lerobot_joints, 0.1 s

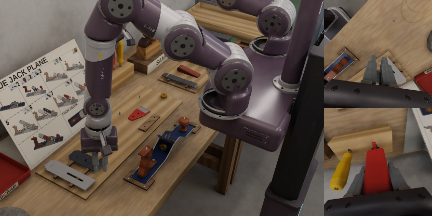R joints -6 72 5 52 -3 31 8, 684 -133 1022, 35 0 -94, 0 100 0, 46. L joints 38 55 -11 131 0 5 -87, 319 389 1015, 0 0 -100, 77 64 0, 13. Torso joints 901. Base. Camera -217 1038 1836, 38 -71 -59, -86 -51 5
{"right_j1.pos": -5.7, "right_j2.pos": 72.2, "right_j3.pos": 4.9, "right_j4.pos": 51.5, "right_j5.pos": -3.4, "right_j6.pos": 31.0, "right_j7.pos": 8.2, "right_grip.pos": 49, "left_j1.pos": 37.7, "left_j2.pos": 55.0, "left_j3.pos": -11.1, "left_j4.pos": 130.8, "left_j5.pos": -0.5, "left_j6.pos": 5.2, "left_j7.pos": -87.5, "left_grip.pos": 14, "t1.pos": 901.2, "forward.pos": 0.0, "left.pos": 0.0, "turn_left.pos": 0.0}

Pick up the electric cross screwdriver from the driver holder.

{"right_j1.pos": -5.7, "right_j2.pos": 72.1, "right_j3.pos": 4.9, "right_j4.pos": 51.7, "right_j5.pos": -3.4, "right_j6.pos": 31.1, "right_j7.pos": 8.3, "right_grip.pos": 39, "left_j1.pos": 37.7, "left_j2.pos": 55.0, "left_j3.pos": -11.1, "left_j4.pos": 130.9, "left_j5.pos": -0.4, "left_j6.pos": 5.2, "left_j7.pos": -87.5, "left_grip.pos": 14, "t1.pos": 901.2, "forward.pos": 0.0, "left.pos": 0.0, "turn_left.pos": 0.0}
